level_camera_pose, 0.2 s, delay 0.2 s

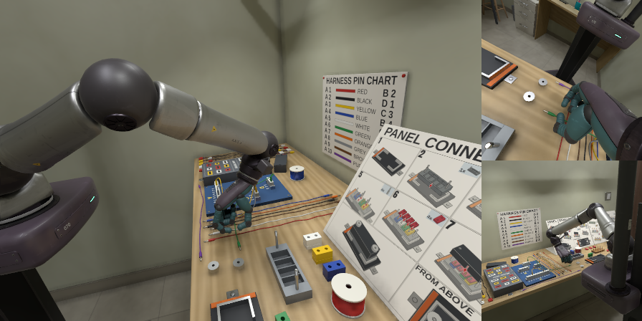R -59 374 476, 6 97 -23, -98 2 -18, 5, tips 18 32 106, 18 62 108, 6 43 74, -10 41 66, -21 39 60. Base. Camera 405, -4 35 94, 99 12 0
R485593369506597477402502482005t500500500i500500500m500500500r500500500l500500500 B500500500

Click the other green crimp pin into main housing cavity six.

R485595368504597478402500482005l499500499
